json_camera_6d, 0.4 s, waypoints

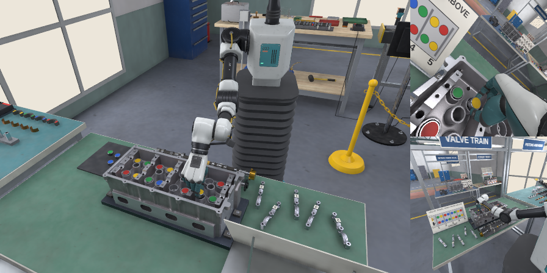R -19 193 980, 2 83 56, -31 54 -78, 12, tips 15 28 124, 16 65 125, 6 45 63, -10 43 56, -22 42 51. Base. Camera 853, -3 -82 -57
{"arm": {"position": [-0.019, 0.193, 0.980], "rotation": [0.952, 0.157, -0.265, -0.307, 0.543, -0.782], "gripper": 0.012, "thumb": [0.015, 0.028, 0.124], "index": [0.016, 0.065, 0.125], "middle": [0.006, 0.045, 0.063], "ring": [-0.010, 0.043, 0.056], "little": [-0.022, 0.042, 0.051]}, "base": [0.000, 0.000, 0.000]}

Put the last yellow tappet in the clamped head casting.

{"arm": {"position": [-0.019, 0.200, 0.985], "rotation": [0.951, 0.157, -0.265, -0.307, 0.542, -0.782], "gripper": 0.000, "thumb": [0.016, 0.048, 0.118], "index": [0.018, 0.046, 0.119], "middle": [0.006, 0.045, 0.063], "ring": [-0.010, 0.042, 0.056], "little": [-0.021, 0.041, 0.051]}, "base": [0.000, 0.000, 0.000]}
